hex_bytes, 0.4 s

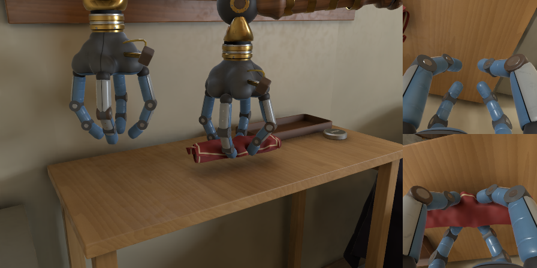R 69 246 722, -1 100 0, -91 -1 42, 49, tips 0 -36 178, 34 -5 177, -4 33 178, -35 6 178. L -165 190 657, 0 100 0, 1 0 -100, 45, tips 0 32 179, 32 0 179, 0 -32 179, -32 0 179. Base. Camera 1059, 0 29 96, 100 1 0

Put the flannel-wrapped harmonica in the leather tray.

4BA7A16B97B87C777AD2A800800800800800800800800800800800800800800800800800800C54800800800800800800800800800800800800800800800
